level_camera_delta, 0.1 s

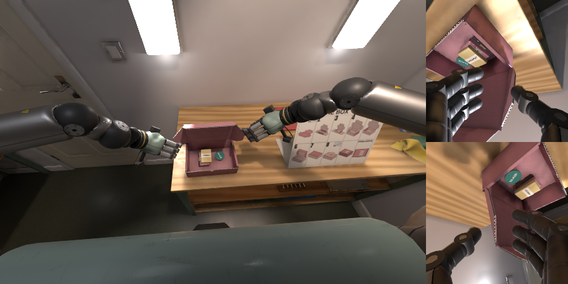R 158 451 391, -55 78 30, -56 -7 -83, 40, tips 0 -30 145, 23 28 146, 0 28 146, -23 27 147. L -173 486 331, 38 83 41, -80 7 60, 36, tips 0 28 145, 23 -27 146, 0 -26 147, -23 -27 146. Base. Head -4 54. Camera 1504, 0 81 59, 100 0 0

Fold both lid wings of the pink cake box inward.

R500500500500500500499t500500500i500500500m500501500r500500500 L495476519504514496499t500500500i500500500m500500500r500500500 B500500500
